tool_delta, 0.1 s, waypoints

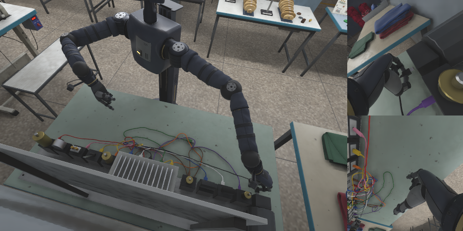R -291 713 558, 85 34 -41, -31 94 15, 71, tips 15 -12 123, 15 104 124, 6 43 74, -10 41 66, -22 40 59. L 444 834 162, -3 98 -19, -95 3 30, 5, tips 18 -32 107, 18 -59 108, 7 -45 62, -10 -43 55, -22 -42 50. Base. Camera 862, 4 82 57, 100 -5 0

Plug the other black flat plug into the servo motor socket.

R501500501500499498501t500500500i500501500m500500500r500500500l500500500 L504498500499501503495t500490495i502511494m500500501r500500500l500500500 B500500500
